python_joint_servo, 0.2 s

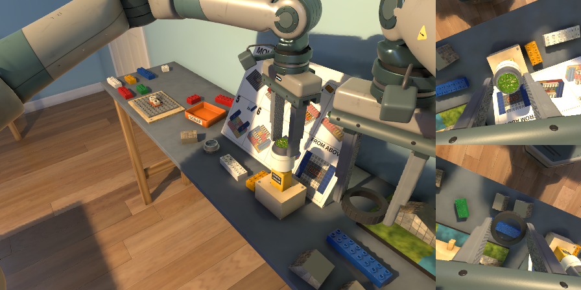R joints 101 19 -84 86 -79 100 -138, 628 -49 232, -2 0 -100, -45 90 1, 58. L joints 108 33 -105 91 105 -85 55, 653 191 177, 0 0 -100, 0 100 0, 54. Torso joints 633. Camera 342 -256 559, 27 77 -58, 92 -38 -6
right.servo_j([1.762, 0.328, -1.469, 1.504, -1.382, 1.747, -2.400])
right.gripper.move(0.058)
left.servo_j([1.888, 0.581, -1.827, 1.590, 1.831, -1.489, 0.965])
left.gripper.move(0.054)
torso.move(0.633)

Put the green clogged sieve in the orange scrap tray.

right.gripper.move(0.049)
left.servo_j([1.888, 0.584, -1.827, 1.598, 1.830, -1.488, 0.970])
left.gripper.move(0.052)
